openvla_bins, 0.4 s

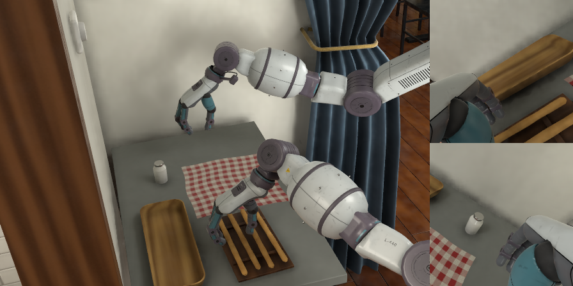R -54 -53 1910, 9 85 52, -98 17 -12, 39, tips 22 28 153, 30 88 155, 6 88 154. L 53 234 1539, 6 85 52, 96 -20 21, 60, tips 21 -18 153, 30 -99 155, 6 -99 155. Base. Camera 1912, -9 -85 -52

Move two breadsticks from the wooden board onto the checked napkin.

128 128 128 128 128 128 84 128 128 128 128 128 128 128 128 128 127 133 133 128 127 127 129 128 128 128 128 128 128 128 128 128 128 128 128
